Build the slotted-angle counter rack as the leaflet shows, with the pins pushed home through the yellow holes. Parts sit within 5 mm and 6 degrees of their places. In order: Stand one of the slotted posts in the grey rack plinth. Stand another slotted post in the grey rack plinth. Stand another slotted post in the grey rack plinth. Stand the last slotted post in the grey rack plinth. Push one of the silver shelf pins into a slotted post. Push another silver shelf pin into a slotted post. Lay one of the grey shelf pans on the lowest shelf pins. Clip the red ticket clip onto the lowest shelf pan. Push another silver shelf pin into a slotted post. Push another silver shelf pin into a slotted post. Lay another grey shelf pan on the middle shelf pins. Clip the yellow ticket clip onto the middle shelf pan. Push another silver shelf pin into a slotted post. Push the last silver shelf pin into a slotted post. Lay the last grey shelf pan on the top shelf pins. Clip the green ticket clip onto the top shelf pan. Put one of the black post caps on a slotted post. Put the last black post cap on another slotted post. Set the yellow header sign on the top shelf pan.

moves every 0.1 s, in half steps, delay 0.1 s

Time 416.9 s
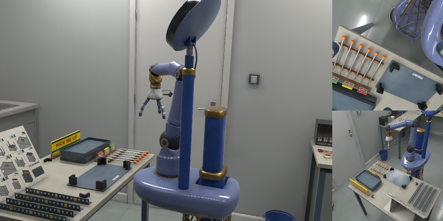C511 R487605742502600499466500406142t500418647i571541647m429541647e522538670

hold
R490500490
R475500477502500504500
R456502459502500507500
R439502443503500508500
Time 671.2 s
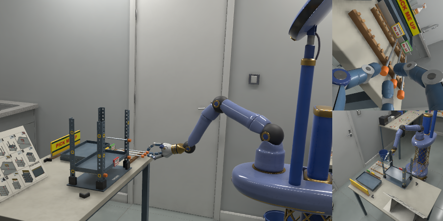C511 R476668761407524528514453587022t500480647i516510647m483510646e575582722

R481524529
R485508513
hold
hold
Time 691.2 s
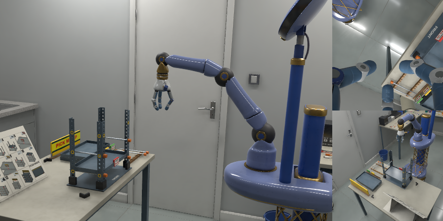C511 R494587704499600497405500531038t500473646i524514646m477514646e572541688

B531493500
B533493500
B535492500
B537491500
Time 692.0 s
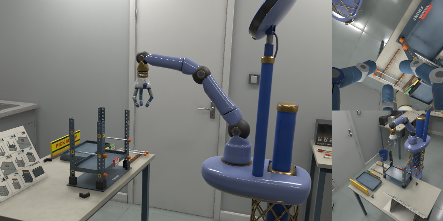C511 R464587722499600497405500531038t500473646i524514646m477514646e541541708

B544490500
B545490500
B545489500
B546489500
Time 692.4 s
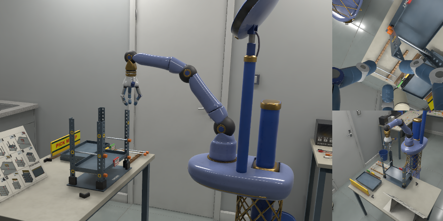C511 R449587732499600497405500531038t500473646i524514646m477514646e529541716

B545489500
B544490500
B543490501
B543490500
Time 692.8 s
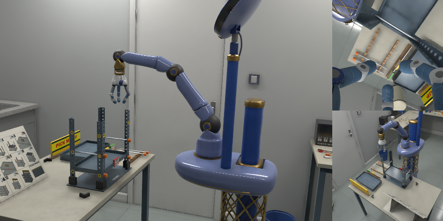C511 R430587744499600497405500531038t500473646i524514646m477514646e507541729

B541490500
B540491500
B538491500
B536492500
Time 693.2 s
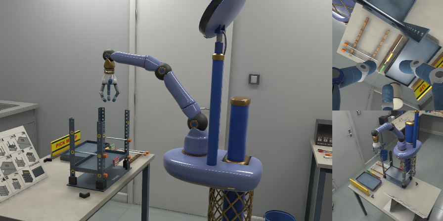C511 R417587752499600497405500531038t500473646i524514646m477514646e495541737

B533492500
B530493500
B528493500
B525494500
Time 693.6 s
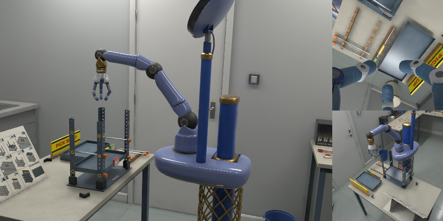C511 R403587761499600497405500531038t500473646i524514646m477514646e480541746

B522495500
B519496500
B515496500
B512497500
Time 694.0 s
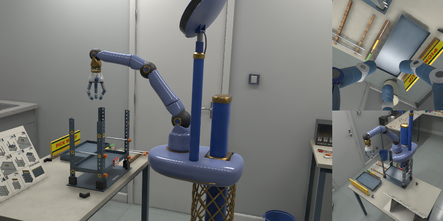C511 R395587766499600497405500531038t500473646i524514646m477514646e473541751

B509498500
B506499500
hold
hold
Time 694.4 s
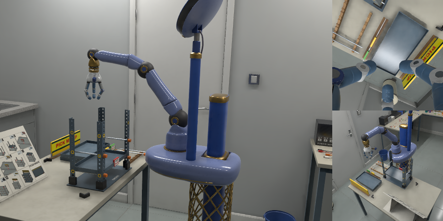C511 R393587767499600497405500531038t500473646i524514646m477514646e470541752

hold
Rt500499501i501500501m499500501
Rt500485504i513507504m487507504
Rt500457502i538522502m462522502
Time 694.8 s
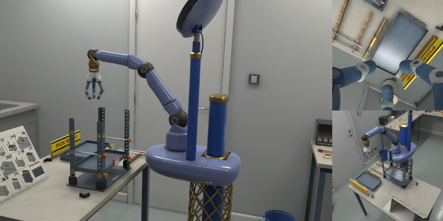C511 R393587767499600497405500531044t500470648i526515648m474515648e470541752

Rt500435490i558533490m441534490
Rt500439481i559534479m441534479
Rt500458479i540523478m460523478
Rt500479486
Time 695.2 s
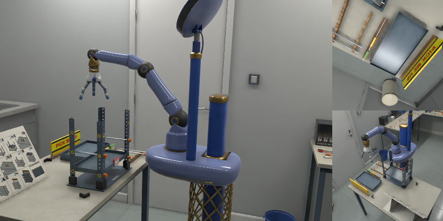C511 R393587767499600497405500531142t500405637i584548639m416548639e470541752

hold
Rt500496496
Rt500499497
Rt500500499
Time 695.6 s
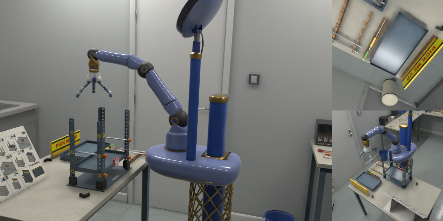C511 R393587767499600497405500531142t500391627i595555629m405555629e470541752

R499502501t500502501i497498502m503498502
R492518506t500508507i492495506m508495506
R483538512t500512510i488493508m511493508
R474560519t500512509i489494508m511494508
R467574524t500503502i497499502m503499502
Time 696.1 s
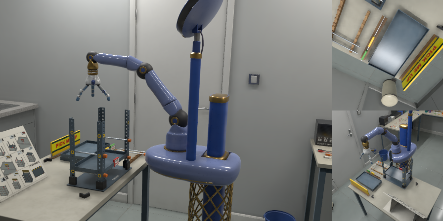C511 R391593769499600497405500531142t500400635i586549635m414549635e469543753

R464582527t500512506i485491508m516491508
R465582525501498501500t500503502i497498502m503498503
R467582527t500502502i498499502m502499502
R468580525t500497499i504502498m496502498
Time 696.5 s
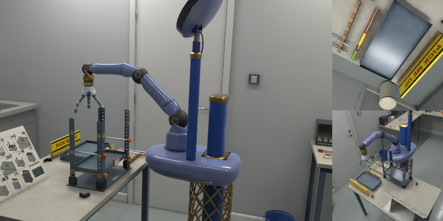C511 R382614775500600497405500530142t500408640i578545641m422545641e460552758

R470584524t500510505i485492507m516491507
R471588522t500500501i500500501m499500500
R472588521t500506503i492496504m509495504
R474588522t500496498i507504496m492505496
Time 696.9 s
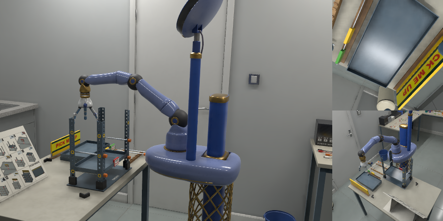C511 R376633780499600497405500530142t500411642i574543644m426543644e453563761

R478590521i505503497
R482590516t500496498
R488594510
R493588504
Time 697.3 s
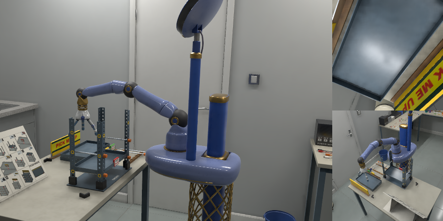C511 R372653783499600497405500530142t500408641i579546641m421546641e448574763

R497570503
R499550501
R500528500
hold
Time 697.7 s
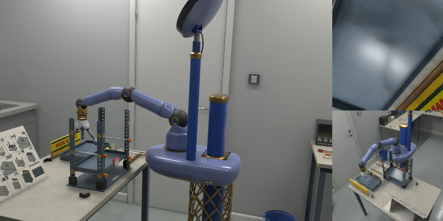C511 R371665784499600498405500530142t500408640i579546641m421546641e446579764

hold
hold
hold
hold
R500506500
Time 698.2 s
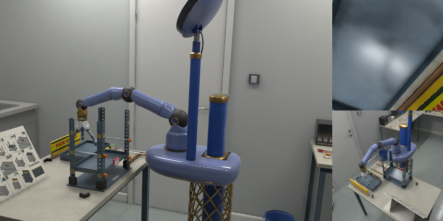C511 R371665784499600498405500530142t500408640i579546641m421546641e446579764

R500514500
R500522500
R501528499
R500528500
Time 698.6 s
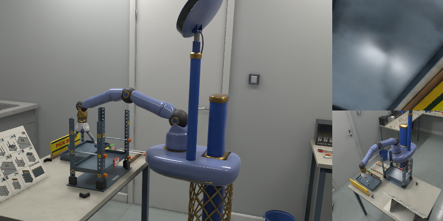C511 R371670784499600498405500530142t500408640i579546641m421546641e445581764

R500524500
R501516501
R501510501
hold
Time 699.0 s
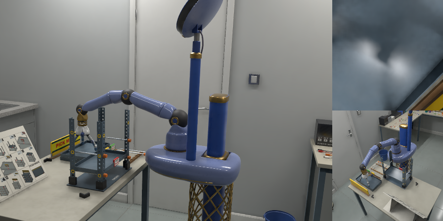C511 R371674784499600498405500530142t500408640i579546641m421546641e445583765

hold
hold
R500504500t500496497i504502497m496502497
R500506500
R500504500
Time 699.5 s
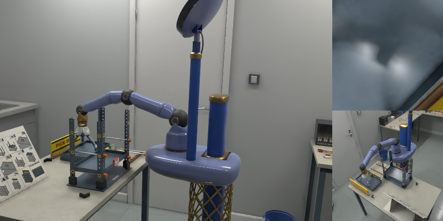C511 R371675784499600498405500530142t500405638i582547639m418547639e445584765

R501502499
R500502500
R500500500
hold
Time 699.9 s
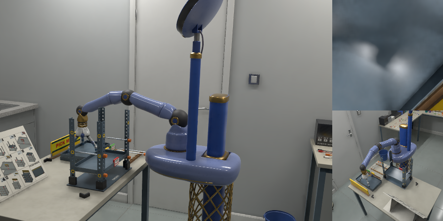C511 R371675784499600498405500530142t500404637i583548638m417548638e445584765

hold
R500502500t500494496i505503496m495503496
R500504500t500489491i511506492m489506492
Rt500488490i512507491m488507491
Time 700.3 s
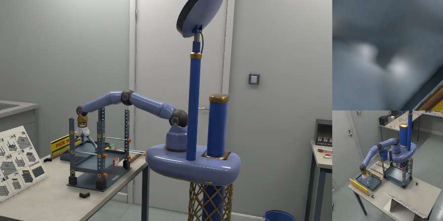C511 R371676784499600498405500530142t500401636i585549636m415549636e445584765

hold
R500500500t500490492i506505494m493506493
Rt500489491i505506494m494507493
Rt500487490i505507493m494508492
Rt500486489i506508493m494509491
Rt500485488i506508492m493509490
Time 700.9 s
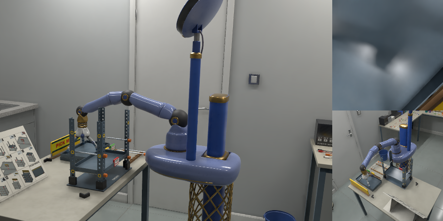C511 R371676784499600498405500530142t500399632i593551632m407550632e445584765

Rt500484486i506509491m493510489
Rt500482485i506510490m493511489
Rt500481483i506510489m493511489
Rt500480482i506511488m492512488
R500494500t500479481i506511487m492513488
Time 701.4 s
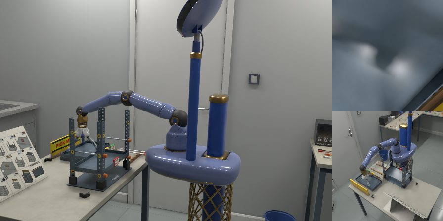C511 R371676784499600498405500530142t500399632i594550632m406550631e444584765

R500492500t500478480i506512486m492514487
R500488500t500476479i506512485m492514486
R501486499t500475477i506513484m492514485
R501484499t500475476i506513483m492515484
